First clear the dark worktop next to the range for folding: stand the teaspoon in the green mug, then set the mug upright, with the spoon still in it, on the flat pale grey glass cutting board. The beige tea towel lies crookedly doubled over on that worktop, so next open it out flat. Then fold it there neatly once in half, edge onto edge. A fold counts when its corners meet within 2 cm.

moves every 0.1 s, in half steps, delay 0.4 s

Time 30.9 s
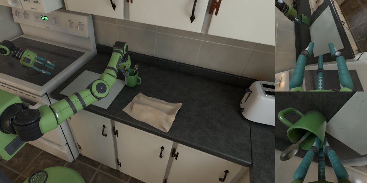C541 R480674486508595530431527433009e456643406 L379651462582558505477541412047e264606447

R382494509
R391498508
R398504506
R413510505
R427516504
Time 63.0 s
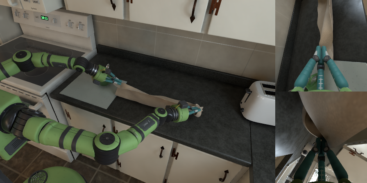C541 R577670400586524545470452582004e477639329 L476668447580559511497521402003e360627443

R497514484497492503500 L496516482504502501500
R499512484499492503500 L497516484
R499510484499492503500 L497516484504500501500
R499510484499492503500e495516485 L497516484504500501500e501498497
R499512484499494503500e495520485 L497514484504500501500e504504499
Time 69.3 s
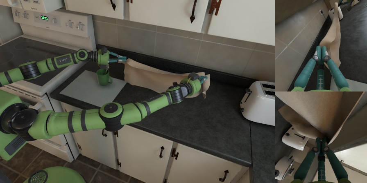C541 R585638428574510566446451568004e479634360 L483640472599512507505514401003e362641442

hold
hold
hold
hold
hold
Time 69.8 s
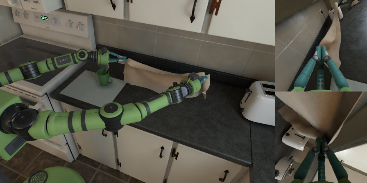C541 R585638428574510566446451568004e479634360 L483640472599512507505514401003e362641442

hold
hold
hold
hold
hold
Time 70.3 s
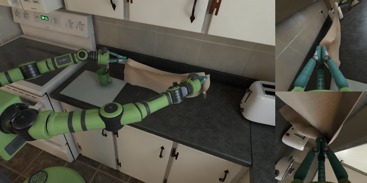C541 R585638428574510566446451568004e479634360 L483640472599512507505514401003e362641442

hold
hold
hold
hold
hold
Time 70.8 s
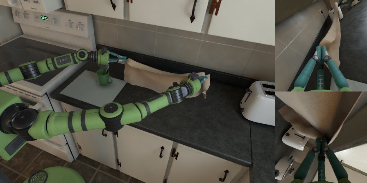C541 R585638428574510566446451568004e479634360 L483640472599512507505514401003e362641442

hold
hold
hold
hold
hold
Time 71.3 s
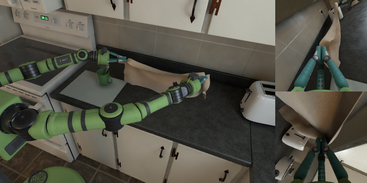C541 R585638428574510566446451568004e479634360 L483640472599512507505514401003e362641442

hold
hold
hold
hold
hold
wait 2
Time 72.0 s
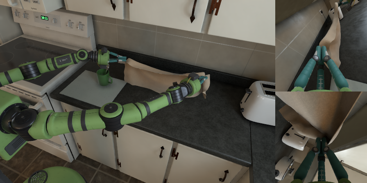C541 R585638428574510566446451568004e479634360 L483640472599512507505514401003e362641442

hold
hold
hold
hold
hold
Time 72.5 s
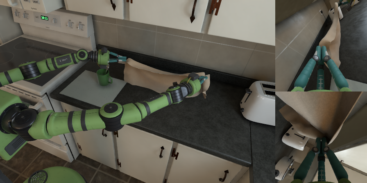C541 R585638428574510566446451568004e479634360 L483640472599512507505514401003e362641442

hold
hold
hold
hold
hold
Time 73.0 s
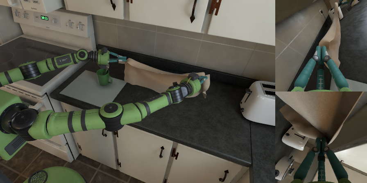C541 R585638428574510566446451568004e479634360 L483640472599512507505514401003e362641442

hold
hold
hold
hold
hold
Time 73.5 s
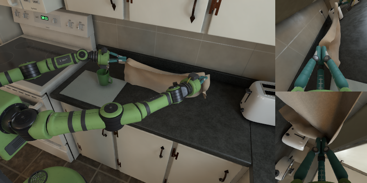C541 R585638428574510566446451568004e479634360 L483640472599512507505514401003e362641442

hold
hold
hold
hold
hold
